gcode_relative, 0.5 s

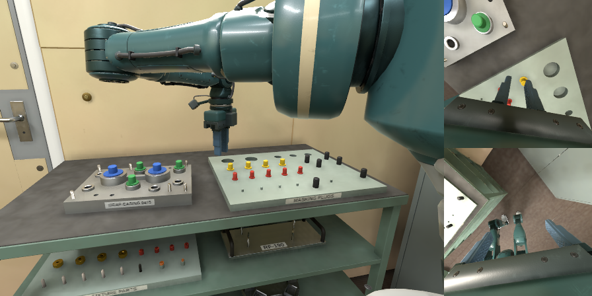R 341 -187 248, 0 0 -100, 0 -100 0, 110. L 358 445 86, 0 0 -100, 98 -18 0, 28. Base. Camera -270 210 292, 90 33 -29, 34 -94 -1

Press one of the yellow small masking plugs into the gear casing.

T2 G91 G1 X14.2 Y-20.1 Z-17.1 A0.2 B0.2 C0.5 S28.5
